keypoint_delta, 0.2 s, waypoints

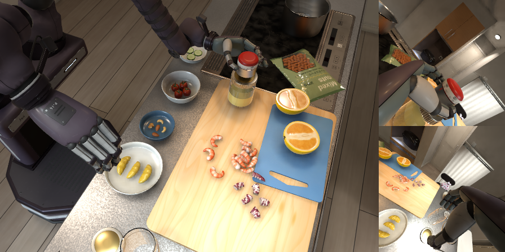R -190 534 318, 0 100 0, 91 0 -41, 82, tips 15 -7 140, 21 90 141, 4 91 141, -13 91 136, -27 94 121. L 184 698 715, 36 0 -93, -93 -1 -36, 57, tips 17 0 140, 21 -73 141, 4 -73 142, -13 -114 135, -29 -112 117. Camera 874, 0 82 57, 100 0 0

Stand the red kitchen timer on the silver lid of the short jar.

R500500500504500498496500502t500500500i500500500m500501500r500500500l500500500 L500506500514500506486500495t500492500i500505500m500506499r500501500l500499500
